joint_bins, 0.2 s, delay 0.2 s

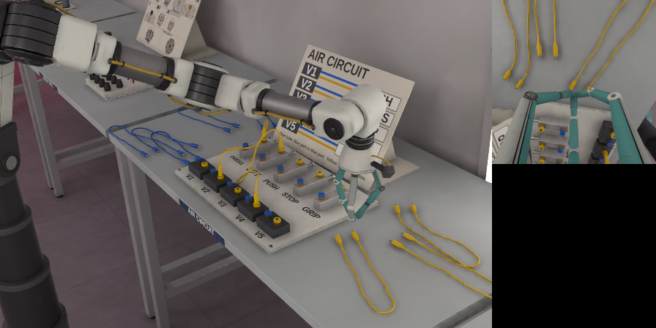R joints 55 30 98 75 127 98 -52, 305 -769 63, 12 8 -99, -59 81 0, 1, tips 0 -8 197, 6 3 196, -5 2 196. Torso joints 519. Base. Camera -916 -1140 902, 78 41 -48, 43 -90 -7

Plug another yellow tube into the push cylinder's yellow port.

123 129 132 120 132 122 131 23 128 128 128 128 128 128 128 128 128 128 128 128 128
